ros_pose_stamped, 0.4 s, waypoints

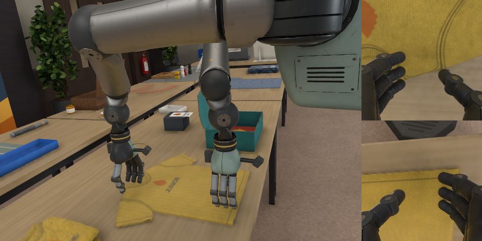R 282 69 47, 0 -2 -100, -24 97 -2, 47, tips 0 -33 145, 23 31 147, 0 32 147, -23 32 147. L 598 151 47, 0 1 -100, -24 97 1, 47, tips 0 33 145, 23 -31 147, 0 -31 147, -23 -31 147. Base. Camera -31 655 480, 58 -76 -30, -80 -59 -9
right_pose: {position: {x: 0.2818, y: 0.0692, z: 0.0473}, orientation: {x: 0.120, y: -0.993, z: 0.012, w: 0.001}}
right_gripper: {position: 0.0473}
right_thumb: {thumb_x: 0.0000, thumb_y: -0.0334, thumb_z: 0.1448}
right_index: {index_x: 0.0230, index_y: 0.0314, index_z: 0.1466}
right_middle: {middle_x: 0.0000, middle_y: 0.0316, middle_z: 0.1466}
right_ring: {ring_x: -0.0230, ring_y: 0.0316, ring_z: 0.1468}
left_pose: {position: {x: 0.5982, y: 0.1507, z: 0.0466}, orientation: {x: 0.120, y: -0.993, z: -0.007, w: 0.001}}
left_gripper: {position: 0.0471}
left_thumb: {thumb_x: 0.0000, thumb_y: 0.0334, thumb_z: 0.1450}
left_index: {index_x: 0.0230, index_y: -0.0314, index_z: 0.1470}
left_middle: {middle_x: 0.0000, middle_y: -0.0314, middle_z: 0.1470}
left_ring: {ring_x: -0.0230, ring_y: -0.0314, ring_z: 0.1470}
base: {forward: 0.0000, left: 0.0000, turn_left: 0.000}

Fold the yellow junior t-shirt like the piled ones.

right_pose: {position: {x: 0.2816, y: 0.0673, z: 0.0475}, orientation: {x: 0.120, y: -0.993, z: 0.012, w: 0.001}}
right_gripper: {position: 0.0480}
right_thumb: {thumb_x: 0.0000, thumb_y: -0.0340, thumb_z: 0.1451}
right_index: {index_x: 0.0230, index_y: 0.0315, index_z: 0.1465}
right_middle: {middle_x: 0.0000, middle_y: 0.0318, middle_z: 0.1469}
right_ring: {ring_x: -0.0230, ring_y: 0.0314, ring_z: 0.1470}
left_pose: {position: {x: 0.5984, y: 0.1507, z: 0.0468}, orientation: {x: 0.120, y: -0.993, z: -0.007, w: 0.001}}
left_gripper: {position: 0.0478}
left_thumb: {thumb_x: 0.0000, thumb_y: 0.0331, thumb_z: 0.1449}
left_index: {index_x: 0.0230, index_y: -0.0316, index_z: 0.1471}
left_middle: {middle_x: 0.0000, middle_y: -0.0316, middle_z: 0.1471}
left_ring: {ring_x: -0.0230, ring_y: -0.0316, ring_z: 0.1471}
base: {forward: 0.0000, left: 0.0007, turn_left: 0.000}
